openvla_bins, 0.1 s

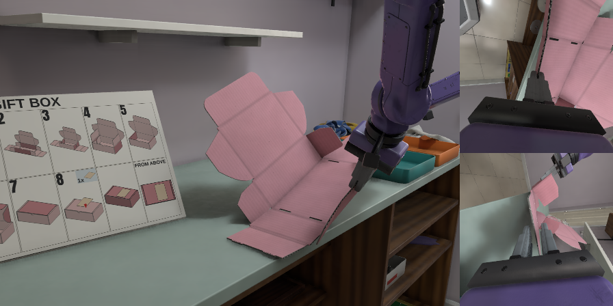R 389 -46 1162, -63 43 -64, -17 -89 -43, 22. L 256 58 877, -14 71 69, -77 -52 38, 2. Base. Camera 1166, 2 -97 -23

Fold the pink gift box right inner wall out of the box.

132 124 131 131 129 126 59 128 129 128 127 128 128 0 128 128 128
